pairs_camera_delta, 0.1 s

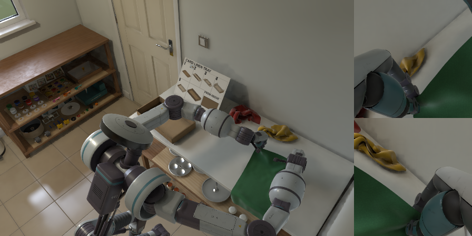R 666 269 1646, 19 62 76, 51 -72 46, 0, tips 19 47 154, 31 61 154, 6 61 154. L 497 174 1748, 14 59 79, -78 56 -28, 0, tips 22 -53 154, 31 -66 156, 5 -61 155. Base. Camera 2293, -6 -71 -71

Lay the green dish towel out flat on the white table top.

R: position x=+17 y=+0 z=+26 rotation rx=+0.1 ry=+0.2 rz=-0.1 thumb thumb_x=+4 thumb_y=+20 thumb_z=-7 index index_x=-2 index_y=-12 index_z=-5 middle middle_x=+1 middle_y=-5 middle_z=-2 | L: position x=+17 y=+0 z=+27 rotation rx=+0.1 ry=+0.2 rz=-0.2 grip=+1 thumb thumb_x=+1 thumb_y=-19 thumb_z=-8 index index_x=-2 index_y=+16 index_z=-6 middle middle_x=+1 middle_y=+7 middle_z=-4 | base forward=+0 left=+0 turn_left=+0.0
